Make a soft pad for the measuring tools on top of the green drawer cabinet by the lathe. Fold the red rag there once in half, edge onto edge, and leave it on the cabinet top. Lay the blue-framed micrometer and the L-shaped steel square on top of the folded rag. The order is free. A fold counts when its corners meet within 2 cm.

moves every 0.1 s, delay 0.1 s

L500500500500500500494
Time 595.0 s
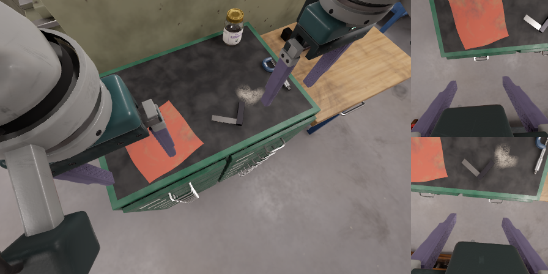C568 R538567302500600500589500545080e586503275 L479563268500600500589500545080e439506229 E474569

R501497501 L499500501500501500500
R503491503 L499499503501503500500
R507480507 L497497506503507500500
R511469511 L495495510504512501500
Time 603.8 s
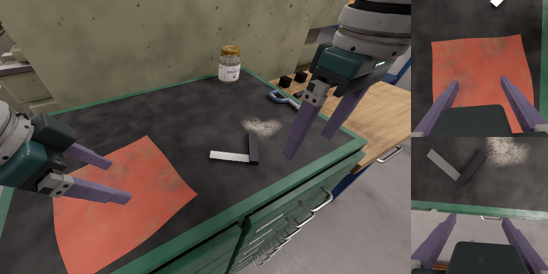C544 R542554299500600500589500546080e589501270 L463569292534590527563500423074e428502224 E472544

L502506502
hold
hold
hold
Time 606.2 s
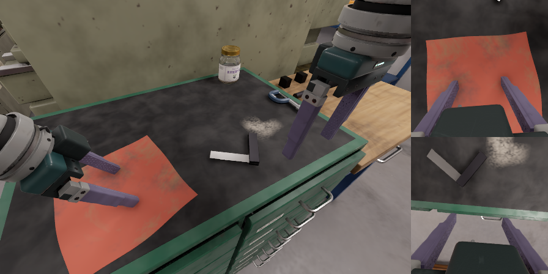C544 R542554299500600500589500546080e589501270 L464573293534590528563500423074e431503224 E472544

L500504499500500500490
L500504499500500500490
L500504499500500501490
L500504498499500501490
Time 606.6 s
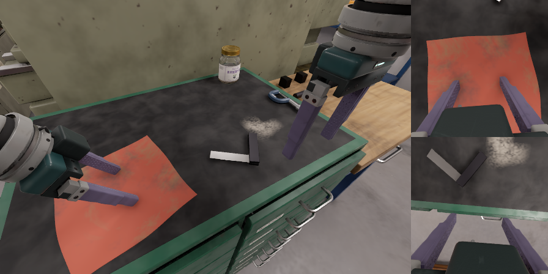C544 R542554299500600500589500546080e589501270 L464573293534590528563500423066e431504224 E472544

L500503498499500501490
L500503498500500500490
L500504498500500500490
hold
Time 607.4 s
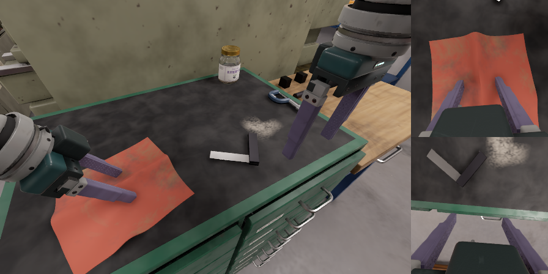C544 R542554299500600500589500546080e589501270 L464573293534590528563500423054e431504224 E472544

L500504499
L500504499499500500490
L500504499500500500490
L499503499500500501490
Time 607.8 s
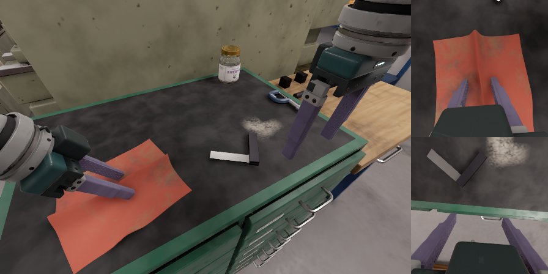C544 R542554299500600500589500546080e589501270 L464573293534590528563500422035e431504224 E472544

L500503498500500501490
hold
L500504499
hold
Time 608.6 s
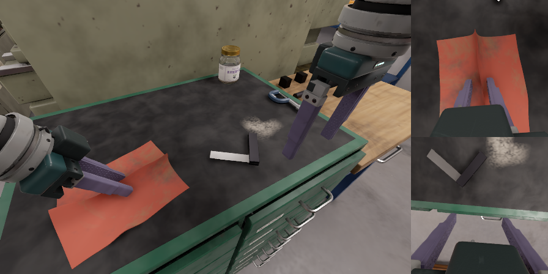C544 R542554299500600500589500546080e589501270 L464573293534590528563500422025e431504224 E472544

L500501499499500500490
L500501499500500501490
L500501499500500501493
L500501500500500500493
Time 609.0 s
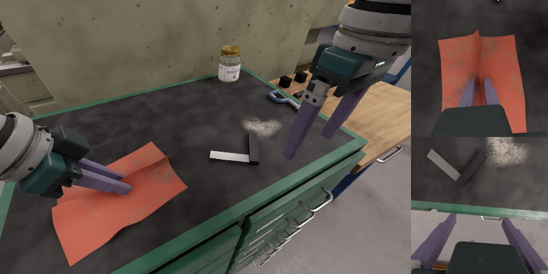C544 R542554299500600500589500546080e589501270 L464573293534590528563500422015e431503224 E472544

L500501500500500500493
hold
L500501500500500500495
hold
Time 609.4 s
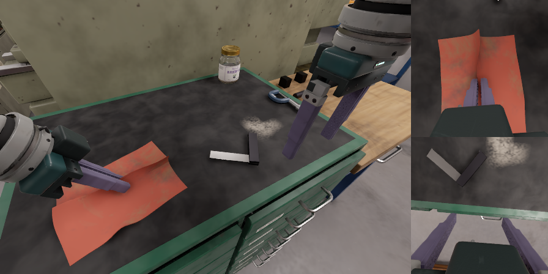C544 R542554299500600500589500546080e589501270 L464573293534590528563500422003e431503224 E472544

hold
hold
L500499499
L500495499
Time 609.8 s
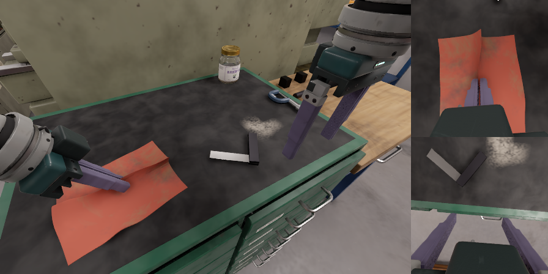C544 R542554299500600500589500546080e589501270 L464573293534590528563500422002e431503224 E472544

L500489500
L500484501
L500482500499500500500
L500483500
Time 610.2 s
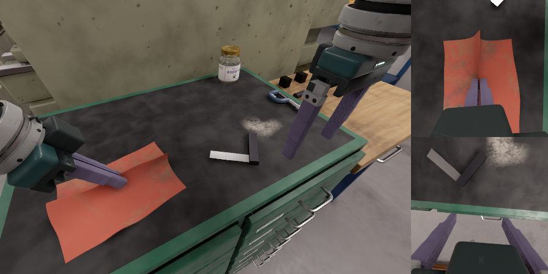C544 R542554299500600500589500546080e589501270 L464568293534590528563500422002e429502224 E472544

L500486500
L501491500
L500495500
hold
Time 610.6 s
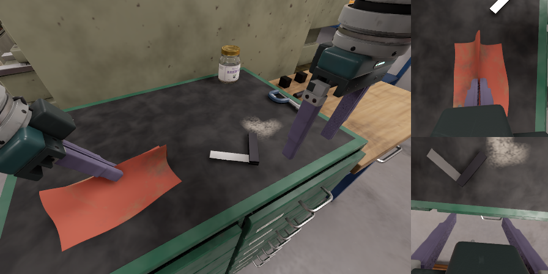C544 R542554299500600500589500546080e589501270 L464563293534590527563500422002e427500224 E472544

L500500500
hold
hold
hold
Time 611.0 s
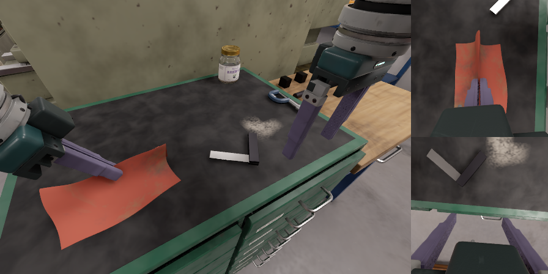C544 R542554299500600500589500546080e589501270 L463563293534590527563500422002e427500224 E472544

L499498502
L497494504
L493488508
L490484511
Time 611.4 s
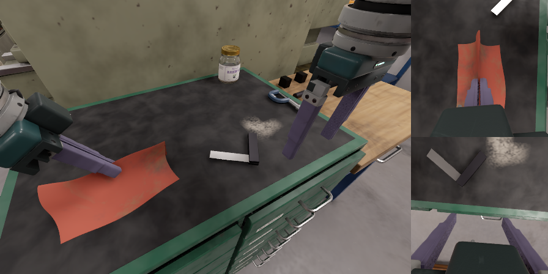C544 R542554299500600500589500546080e589501270 L463562294534590527563500422002e427499224 E472544

L488480515
L487478516
L488479514501499501500
L491482511502499502500
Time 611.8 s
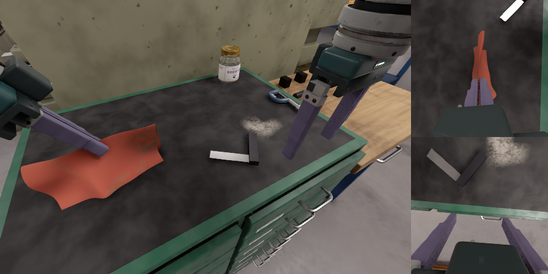C544 R542554299500600500589500546080e589501270 L457553300533590528563500423002e428494229 E472544

L497490504505500504500
L503497497507500506500
L509506488510500508500
L513510484512500509500
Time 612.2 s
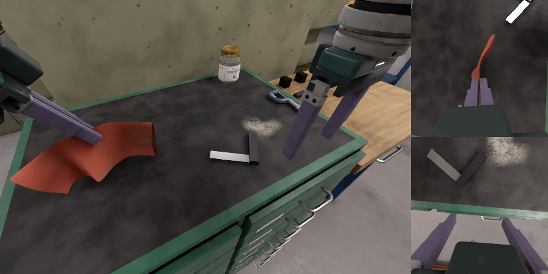C544 R542554299500600500589500546080e589501270 L458551299526590536563512423002e424495225 E472544

L516513481512501510500
L517514481512501510500
L516514481512500510500
L515514482512500510500
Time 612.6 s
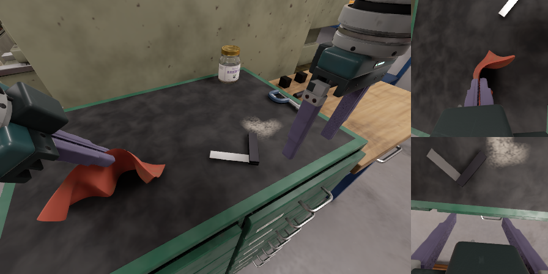C544 R542554299500600500589500546080e589501270 L463556293516586549560531426002e422499219 E472544

L515514483512500510500
L515515484512500510500
L514515484512500509500
L512514485511500508500
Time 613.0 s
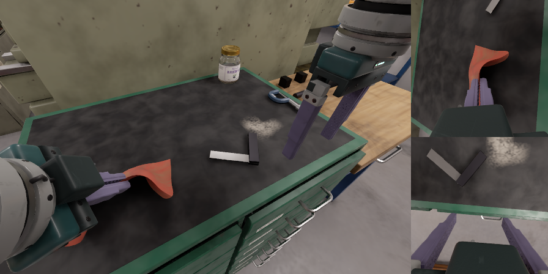C544 R542554299500600500589500546080e589501270 L469561286505578563555550433002e425507212 E472544

L511514487508500507500e511515489
L510514488506500506500
L508513491504500504500
L507513492503500502500
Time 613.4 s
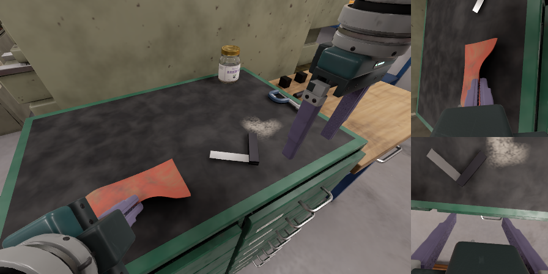C544 R542554299500600500589500546080e589501270 L474567280498571571550562439002e429514207 E472544

L505510494502500501500
L503506496
L501502498501500501500
L500501500
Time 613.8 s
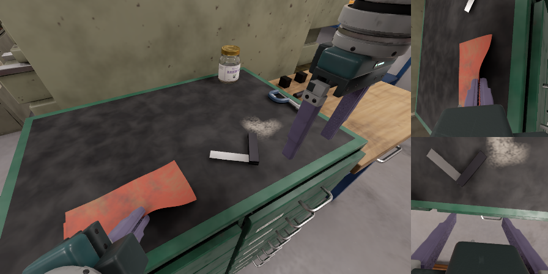C544 R542554299500600500589500546080e589501270 L475570278497569572549564441002e432517205 E472544

hold
hold
hold
L500500500500500500514
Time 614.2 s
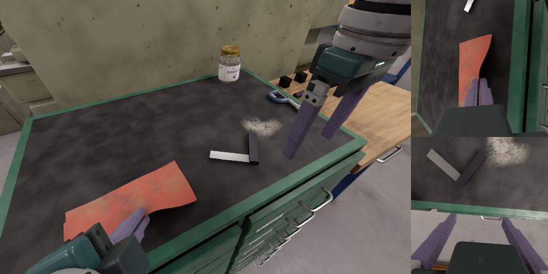C544 R542554299500600500589500546080e589501270 L475571278497569573549564441002e432517204 E472544

hold
hold
hold
hold
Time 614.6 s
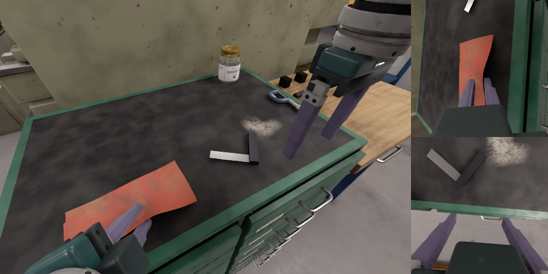C544 R542554299500600500589500546080e589501270 L475570278497569573549565441016e432517205 E472544

hold
hold
hold
L501499497
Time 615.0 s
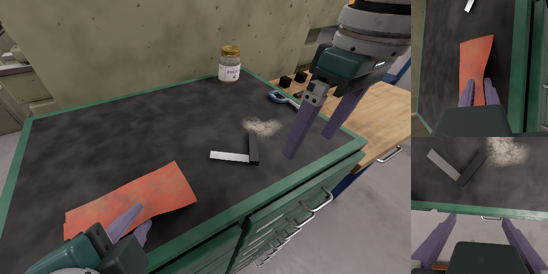C544 R542554299500600500589500546080e589501270 L475570278497569573549565441016e432517204 E472544

L501496495
L500492491499501500500
L499488489
L498485490496500498500
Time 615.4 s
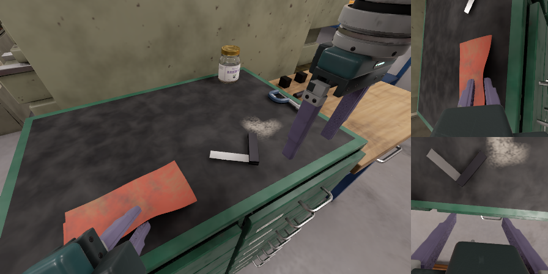C544 R542554299500600500589500546080e589501270 L475568276497569572548564440016e431517204 E472544

L496484493493499497500
L492483499490498495500
L490484503487498494500
L488483507485498493500
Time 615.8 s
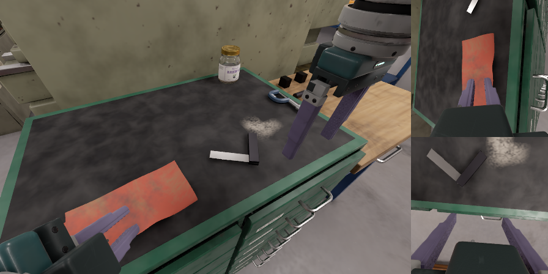C544 R542554299500600500589500546080e589501270 L473562273500576564552555435016e427514204 E472544

L488483508484498492500
L488483508483498492500
L489483508483498492500
L490484507484499493500e494479519
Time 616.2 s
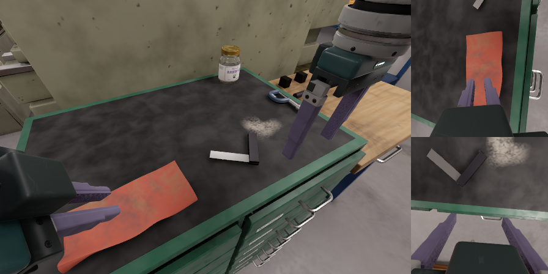C544 R542554299500600500589500546080e589501270 L468554277508590543559531426016e422504213 E472544

L491486505487499493500e496482516
L493489504490499495500
L497493502494499497500
L499497501497499498500
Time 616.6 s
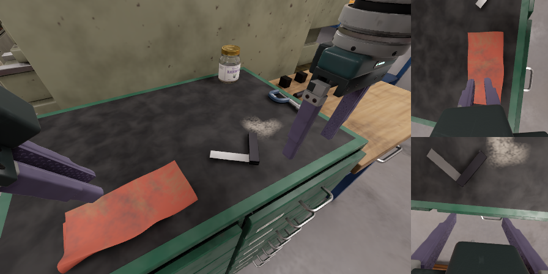C544 R542554299500600500589500546080e589501270 L465550279514594531562516423016e421499218 E472544

hold
hold
L500500500
hold
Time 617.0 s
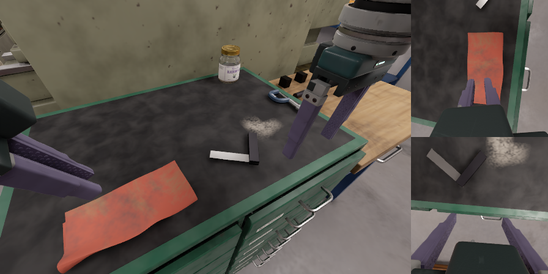C544 R542554299500600500589500546080e589501270 L465549279515594529562514423016e421498218 E472544

L498502499499500500484
L495505496
L489511491497500498500
L483518486495500496500
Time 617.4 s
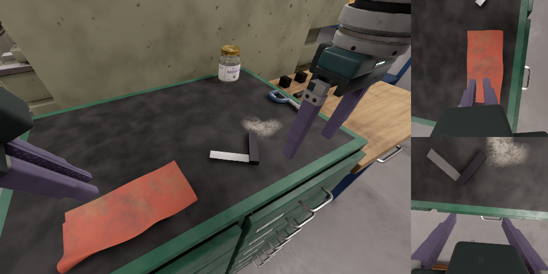C544 R542554299500600500589500546080e589501270 L464551278515595529562513423008e421498218 E472544

L480524483494500495500
L480528481494500495500
L486528482495500496500
L492526486497500498500
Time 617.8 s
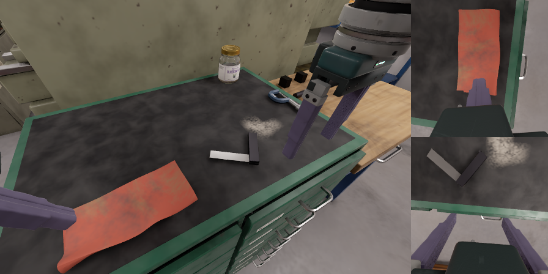C544 R542554299500600500589500546080e589501270 L456560271521596521563503422000e418500211 E472544

L499522489498500499500
L503518490
L505515491
L506512491
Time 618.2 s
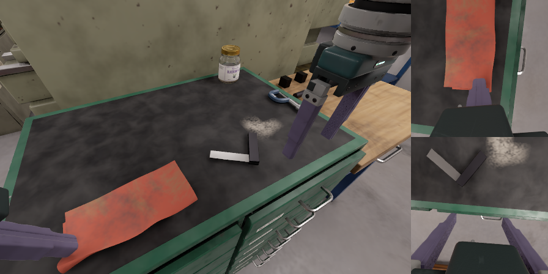C544 R542554299500600500589500546080e589501270 L456569267523596518563500422000e418502207 E472544

L505509493
L503506495
hold
L501501499
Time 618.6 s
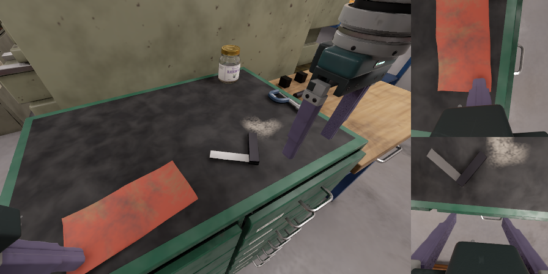C544 R542554299500600500589500546080e589501270 L457572264522596518563500422000e419504205 E472544

L501500500
hold
hold
L500496500
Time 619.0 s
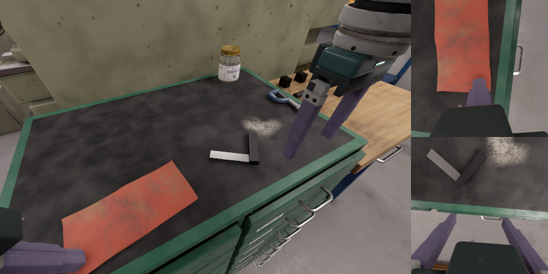C544 R542554299500600500589500546080e589501270 L458572264522596518563500422000e419504205 E472544

L500492500
L498484500
L496479499
L489475496
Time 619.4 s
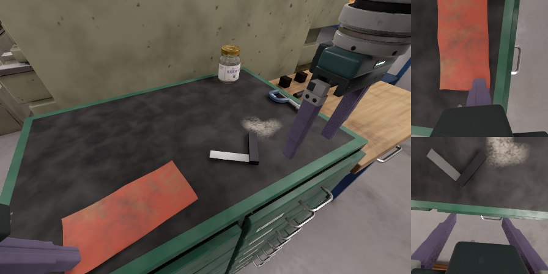C544 R542554299500600500589500546080e589501270 L457568264523596519563500422000e418503205 E472544

L480474493
L469475489499500501500
L462477486
L458479484498500501500
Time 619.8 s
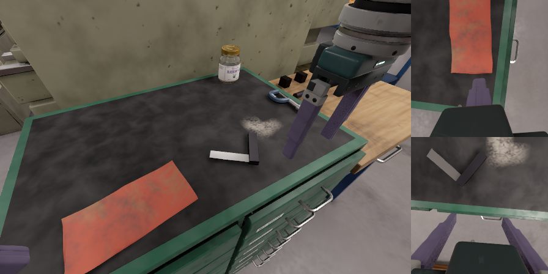C544 R542554299500600500589500546080e589501270 L446557260522596518563500422000e411495198 E472544

L456479484498500501500
L459480486498500502500
L465483487
L474487491
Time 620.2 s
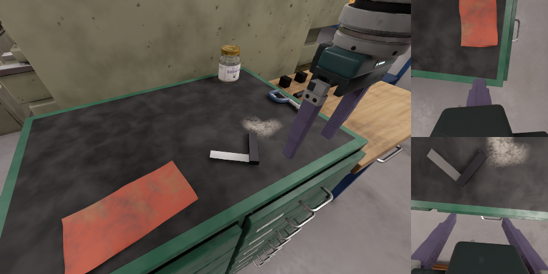C544 R542554299500600500589500546080e589501270 L432550255520597516563500422000e408489192 E472544

L482492493
L491496497
hold
hold
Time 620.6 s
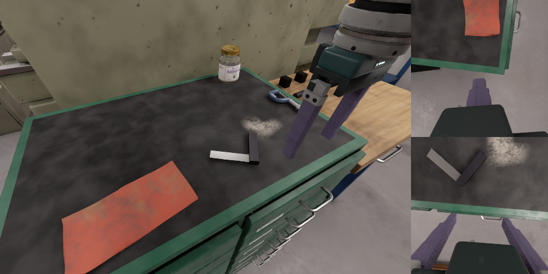C544 R542554299500600500589500546080e589501270 L425547253520597516563500422000e407486188 E472544

hold
R498501501500502500466
R496501502500504500500
R493502505500508500500
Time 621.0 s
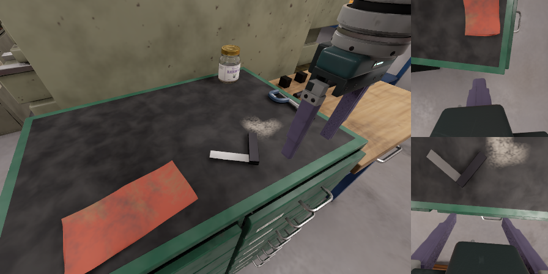C544 R541554299500600500589500545080e588501270 L425547253520597516563500422000e407486188 E472544

R490504507500512500500
R486505508500516500500e485506507
R484506509500517500500e484504509
R484506511500518500500e483504508
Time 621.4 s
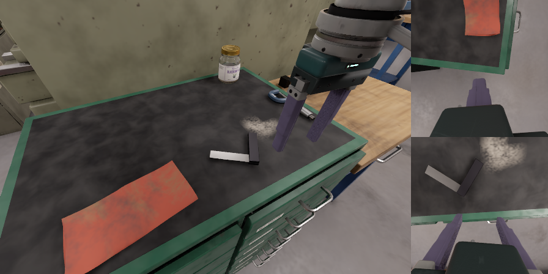C544 R537556302500600500596500528055e584504272 L425547253520597516563500422000e407486188 E472544

R484506511500518500500
R484505510501518500500
R483505510501518500500
R485505509500517500500
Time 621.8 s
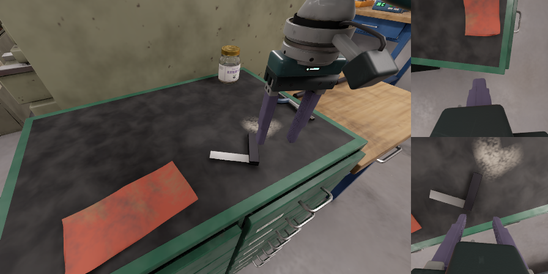C544 R531558306500600500600500504046e576507275 L425547253520597516563500422000e407486188 E472544

R487505508500514500500
R491504506500510500500
R494502504501507500500
hold
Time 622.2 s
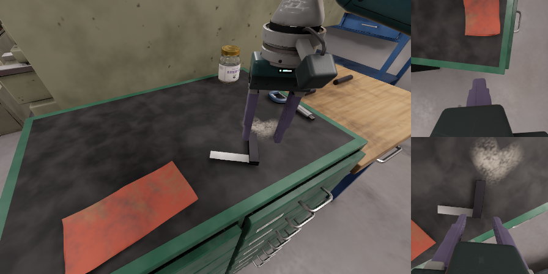C544 R526560309501600499599499486046e570509276 L425547253520597516563500422000e407486188 E472544

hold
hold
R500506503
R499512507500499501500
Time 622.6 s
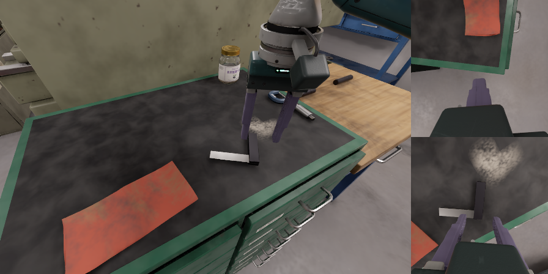C544 R526560310501600500599500484046e569509276 L425547253520597516563500422000e407486188 E472544

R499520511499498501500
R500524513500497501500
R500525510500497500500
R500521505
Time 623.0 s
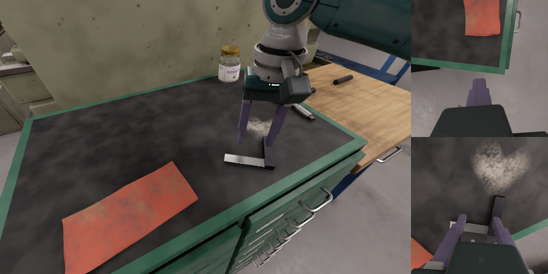C544 R526570314500600499599500487046e566510276 L425547253520597516563500423000e407486188 E472544

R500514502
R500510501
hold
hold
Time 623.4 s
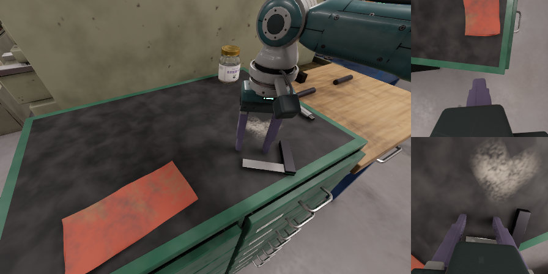C544 R525574315500600499599500488046e565511276 L425547253520597516563500422000e407486188 E472544

hold
R500494500
R501487499
R507481498
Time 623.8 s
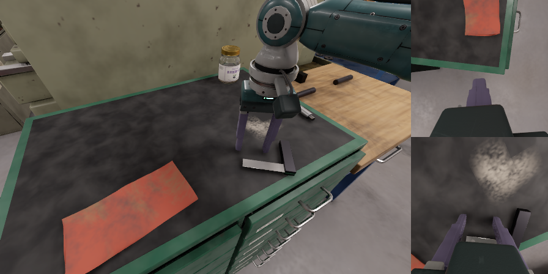C544 R525572315500600500599500488046e565510276 L425547253520597516563500422000e407486188 E472544

R515480495500501500500
R526483491
R533489488500502500500
R532497488
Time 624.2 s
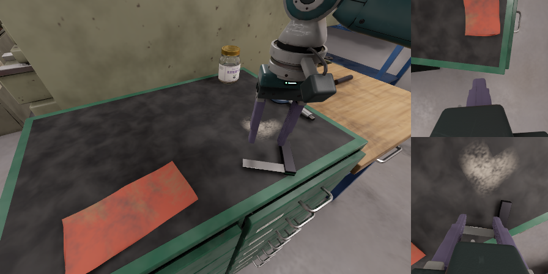C544 R533565312499600500599501487046e572509275 L425547253520597516563500422000e407486188 E472544

R526503491
R516509495
R507514498
R502517499
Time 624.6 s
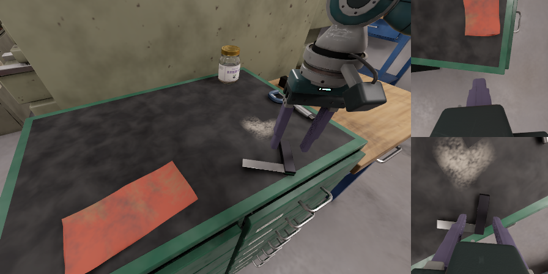C544 R542567309499600500599501485046e582507270 L425547253520597516563500422000e407486188 E472544

R500517499
R500513500
R500509500
R499505500
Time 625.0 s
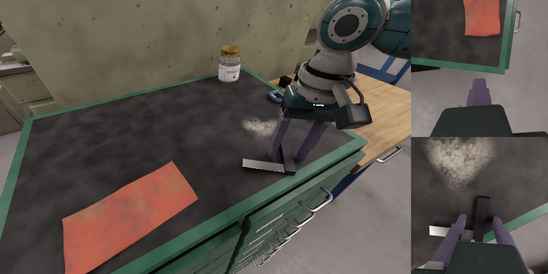C544 R542573309500600500599500485046e581509269 L425547253520597516563500422000e407486188 E472544

hold
hold
hold
R500500500500501500460
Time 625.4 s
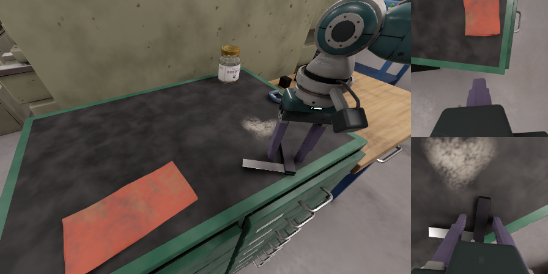C544 R542574309500600500599500485046e581509269 L425547253520597516563500422000e407486188 E472544

R500500500500501500460
R500500500500500500460
hold
R501500500500500500460
